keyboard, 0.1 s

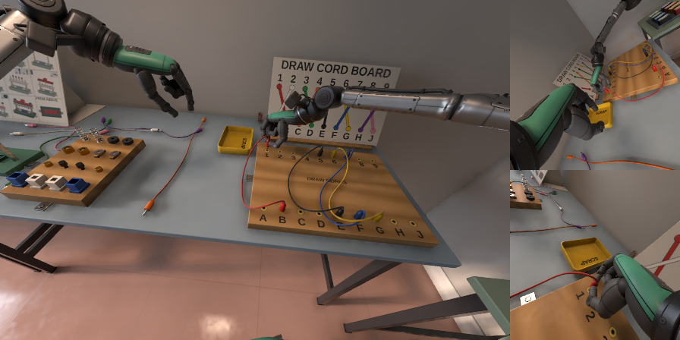R 59 314 453, -27 95 -12, -56 -6 82, 2, tips 19 33 107, 18 56 109, 7 45 63, -10 43 56, -22 42 51. L -161 178 385, 29 95 9, -91 30 -27, 12, tips 15 -28 124, 15 -66 126, 6 -43 74, -10 -40 66, -22 -39 60. Base. Camera 1162, 4 69 72, 100 -6 0

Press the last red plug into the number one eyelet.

R> f2 x2
